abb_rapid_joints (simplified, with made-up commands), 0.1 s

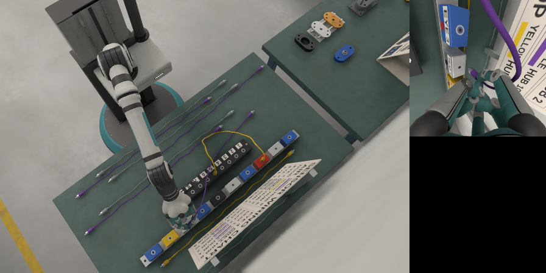R joints 15 33 75 7 31 26, 827 -190 127, 65 -11 -75, 49 -69 53, 21, tips 0 22 112, 10 -2 144, -16 -17 84, -4 9 145, -23 -8 146. Torso joints 510. Base. Camera 944 -186 1311, -27 21 -94, 62 78 -1
MoveAbsJ [15.1,33.0,74.7,7.2,31.0,26.1], v10, fine, tool0;
g_MoveTo 21.0;
Set_thumb [0.0,22.3,111.5];
Set_index [9.5,-2.0,144.0];
Set_middle [-16.0,-17.3,83.6];
Set_ring [-3.5,9.0,145.0];
Set_little [-23.0,-7.6,146.5];
Set_torso [510.3];
Set_base [0.0,0.0,0.0];

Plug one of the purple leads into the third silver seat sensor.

MoveAbsJ [15.1,33.1,75.4,7.5,30.1,25.6], v60, fine, tool0;
g_MoveTo 19.5;
Set_thumb [0.0,28.4,100.2];
Set_index [3.0,2.9,139.3];
Set_middle [-12.6,-16.8,93.9];
Set_ring [1.4,4.0,141.2];
Set_little [-22.8,-7.5,146.3];
Set_base [0.1,0.0,0.0];
